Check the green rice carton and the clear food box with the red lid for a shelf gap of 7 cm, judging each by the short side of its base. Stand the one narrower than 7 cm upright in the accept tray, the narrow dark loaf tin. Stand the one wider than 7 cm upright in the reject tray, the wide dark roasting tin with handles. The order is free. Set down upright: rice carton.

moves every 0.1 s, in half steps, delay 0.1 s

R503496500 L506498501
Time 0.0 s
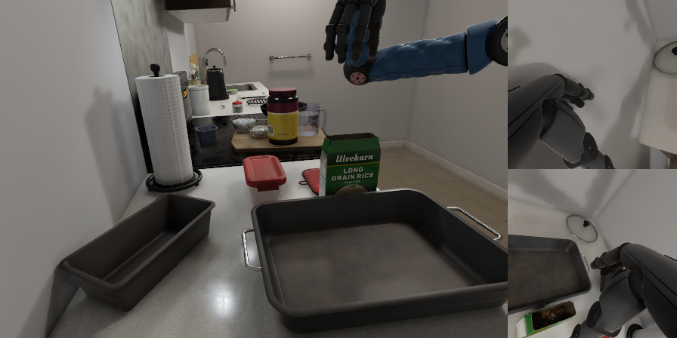C523 R551504393500600500436500423096t517487622i529606624m506607625r482607621e575516459 L604472270500600500564500577096t517513622i529394623m506393625r482393621e674479288

R497506500498494497500t500504501i500496501m500495500r500495500
R490520500495486494500
R479534498492478489500i500496501m500495500r500495500 L503498500
R470544497487468482500t500502501
R470548497488460477500i500499500
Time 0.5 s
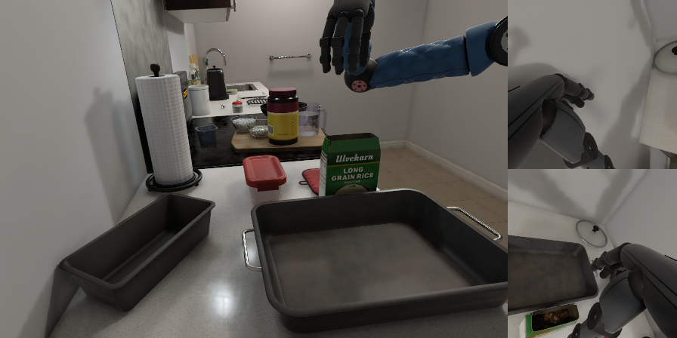C523 R547510392507600496447500415094t517491623i529602625m506602625r483601621e576521458 L604472270500600500564500577096t517513622i529394623m506393625r482393621e674479288

R470548497488458474500
R471546494490458473500
R471546494493458473500
R475536496495464479500
R483526497496476485500e490446503
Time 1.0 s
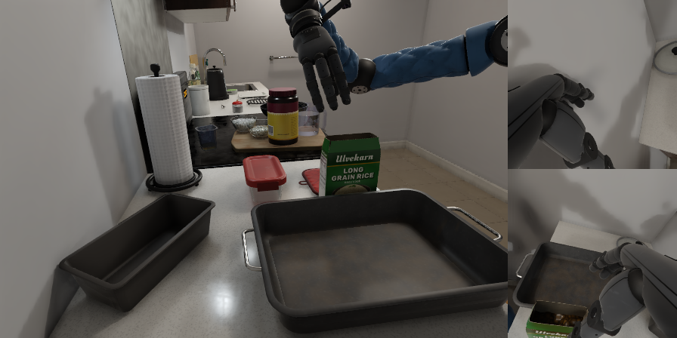C523 R539524390535594495485501401092t517492624i529601625m506601625r483601621e575522456 L604472270500600500564500577096t517513622i529394623m506393625r482393621e674479288

R490518497497484490500e491450502
R490518500498486491500e487466490
R488518501498486491500
R487522500500486490500
R486528495502484489500
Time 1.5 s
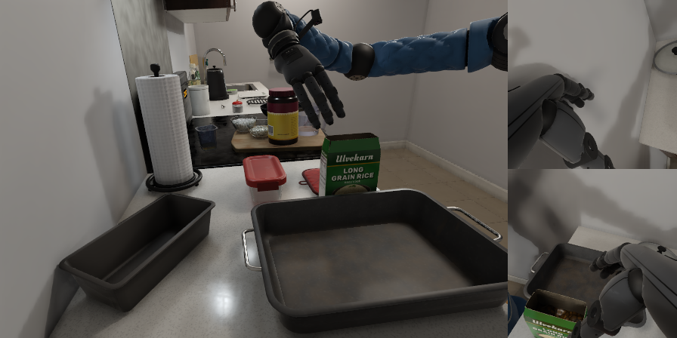C523 R535530390545589500501499400092t517492624i529601625m506601625r483601621e571512454 L604472270500600500564500577096t517513622i529394623m506393625r482393621e674479288

R491524494501484492500
hold
hold
R504496502
hold
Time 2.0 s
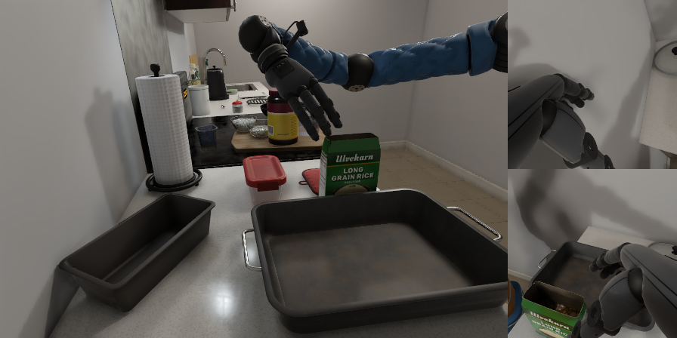C523 R533534390550587504509500400092t517492624i529601625m506601625r483601621e567518444 L604471270500600500564500577096t517513622i529394623m506393625r482393621e674479288

hold
R514512499e506490518
R526528501e513478538
R535544507500502500500
R541554505t500503500i500497500m500497500r500497500
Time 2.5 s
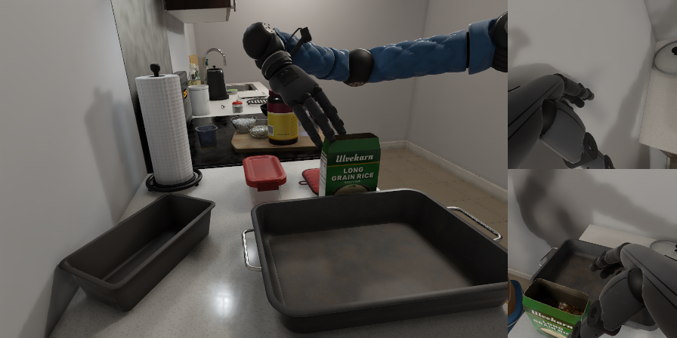C523 R535538389550587505509500400092t517492624i529601625m506601625r483601621e569515448 L604471270500600500564500577096t517513622i529394623m506393625r482393621e674479288

R540554503t500505500i499494500m500495500r500495500
R534548502500500500500t500507500i499492500m500493500r501493500
R527536503t500511500i499489500m500489500r501489500
R520524503t500511500i499488500m500488500r501488500
R514510502t500511500i499488500m500488500r501488500
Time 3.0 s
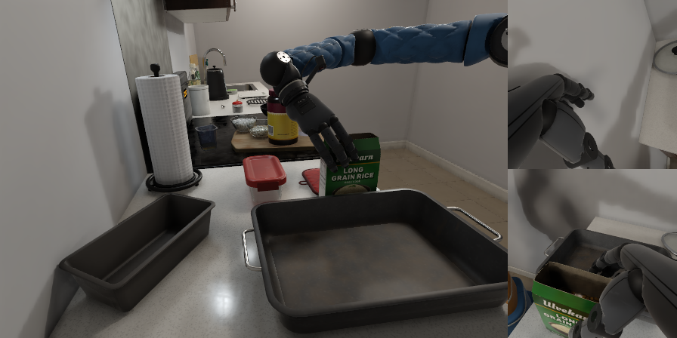C523 R543552390550587505509500400072t517502624i527590625m506591625r483591621e574503458 L604472270501600500564500577096t517513622i529394623m506393625r482393621e674479288

Rt500511500i499488500m500488500r501488500
Rt499510500i499488500m500488500r501488500
Rt499510500i499488500m500488500r501488500
Rt500497500i499489500m500488500r501488500
Rt500503499i500498499m500500499r500499500
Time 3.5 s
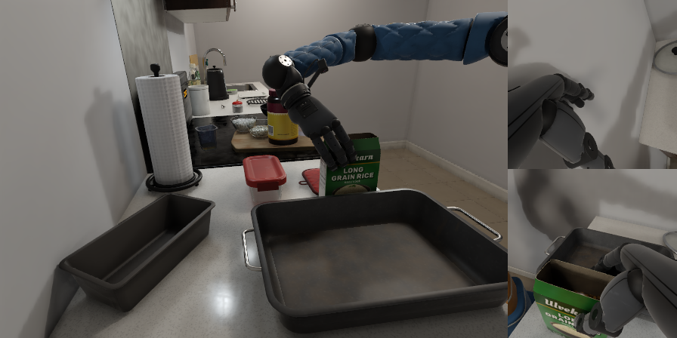C523 R544553390550587504509500400044t517513624i526574625m506574625r485574621e574501458 L604472270500600500564500577096t517513622i529394623m506393625r482393621e674479288

R505496504t501516498i500495499m500500499r500498499
R505488504t502529495i500493497m500500498r500498499
R505476504t502528495i499488497m500496499r500496499
R507462502t503529494i499483496m500491498r500496499
R507454502
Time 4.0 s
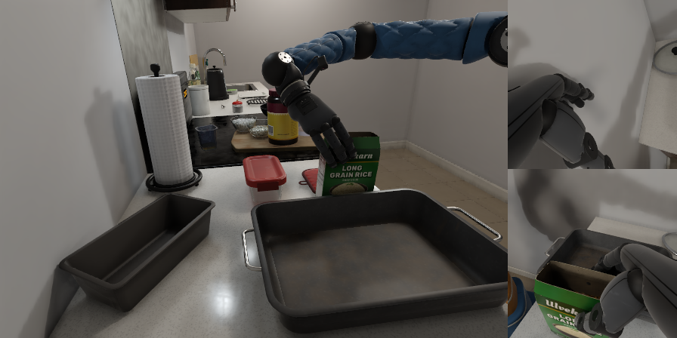C523 R544551390550587505509500400043t517515624i526574625m506574624r485574621e574499459 L603472270501600500564500577096t517513622i529394623m506393625r482393621e674479288

R507454502
R505464504
R505480504
hold
hold
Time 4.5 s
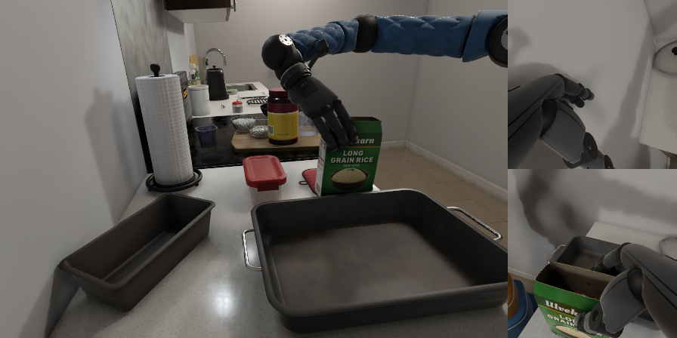C523 R544543391550587504509500400042t516515624i526573625m506573624r485574621e575495459 L604472270500600500564500577096t517513622i529394623m506393625r482393621e674479288

hold
hold
hold
Re498526501
hold
Re497524500
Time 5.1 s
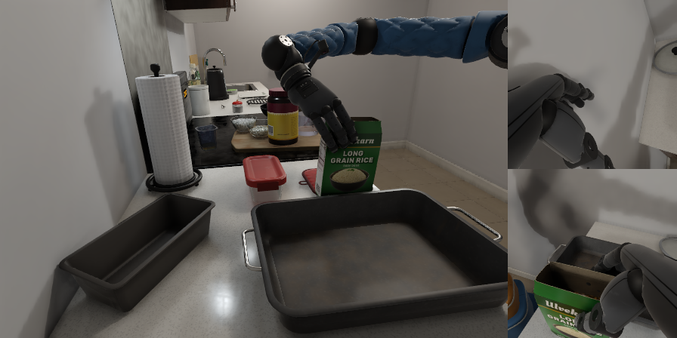C523 R544543391550587504509500400042t516515624i526573625m506573624r485574621e575496459 L604472270500600500564500577096t517513622i529394623m506393625r482393621e674479288

hold
hold
Re498522497 Le497498502
hold
hold
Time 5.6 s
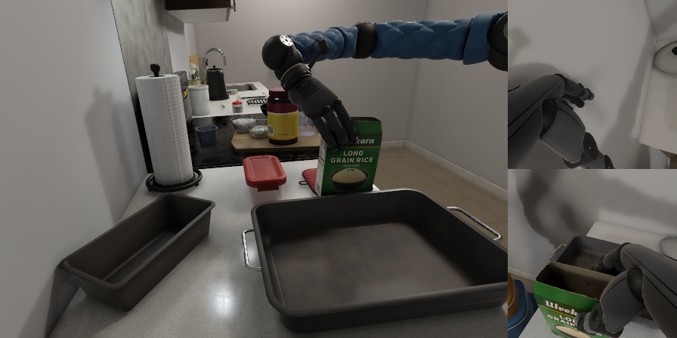C523 R544543391550587504509500400042t516515624i526573625m506573624r485574621e575499460 L604472270500600500564500577096t517513622i529394623m506393625r482393621e674479288

hold
hold
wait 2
Re494512495
hold
hold
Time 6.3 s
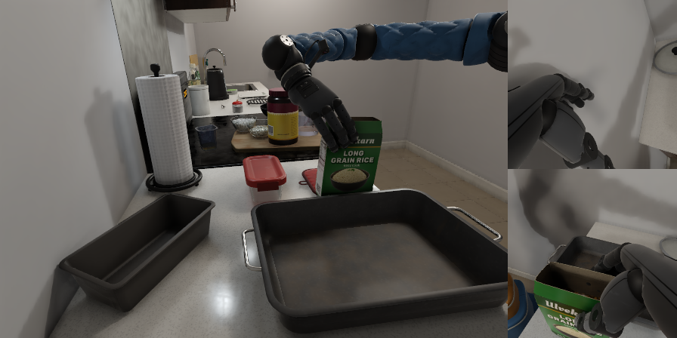C523 R544543391550587504509500400042t516515624i526573625m506573624r485574621e575500460 L604472270500600500564500577096t517513622i529394623m506393625r482393621e674479288

hold
hold
Re494508495
Re494508495
Re494508495
